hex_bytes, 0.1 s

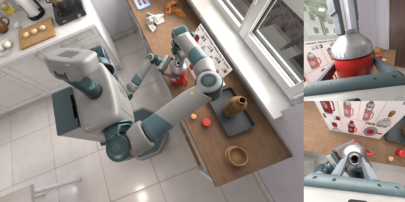R 48 906 575, 0 100 0, 39 0 -92, 53. L 69 1007 562, 87 0 -49, -49 0 -87, 118. Base. Camera 1174, -14 94 32, 99 15 0

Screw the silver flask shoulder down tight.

8008018008197FBA89AA6800800800800800800281800800800
